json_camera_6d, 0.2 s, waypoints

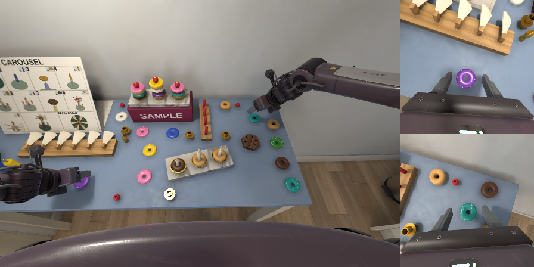R 250 -108 747, -18 18 97, 91 -34 23, 70. L -435 150 599, -10 16 98, 97 -21 14, 70. Base. Head -2 56. Camera 626, 0 -56 -83
{"right": {"position": [0.250, -0.108, 0.747], "rotation": [-0.370, -0.923, 0.108, 0.912, -0.339, 0.230], "gripper": 0.070}, "left": {"position": [-0.435, 0.150, 0.599], "rotation": [-0.226, -0.965, 0.133, 0.969, -0.208, 0.137], "gripper": 0.070}, "base": [0.000, 0.000, 0.000], "head": [-0.036, 0.979]}

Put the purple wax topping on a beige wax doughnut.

{"right": {"position": [0.250, -0.108, 0.747], "rotation": [-0.370, -0.923, 0.109, 0.912, -0.338, 0.230], "gripper": 0.070}, "left": {"position": [-0.436, 0.153, 0.603], "rotation": [-0.227, -0.965, 0.131, 0.968, -0.209, 0.137], "gripper": 0.070}, "base": [0.000, 0.000, 0.000], "head": [-0.037, 0.978]}
